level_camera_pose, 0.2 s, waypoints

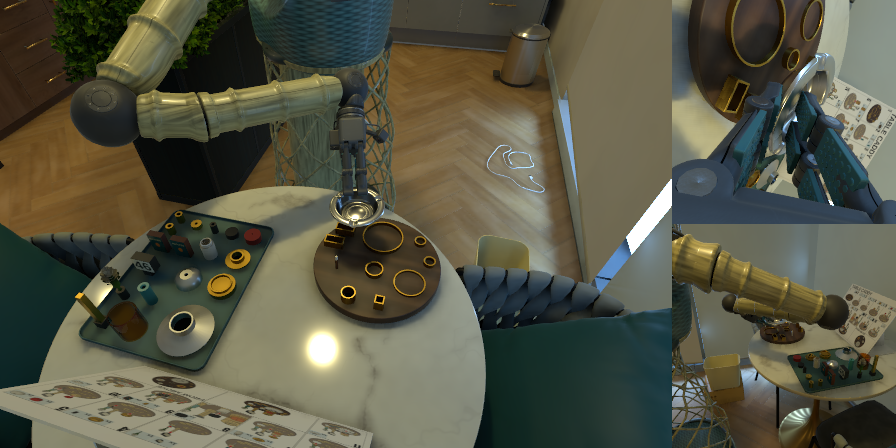R 26 555 632, 3 58 -82, 3 -82 -58, 16. Camera 1431, -2 72 69, 100 3 0
R507639408503558418503418442016

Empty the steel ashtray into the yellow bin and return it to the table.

R504639406502558418502418442008
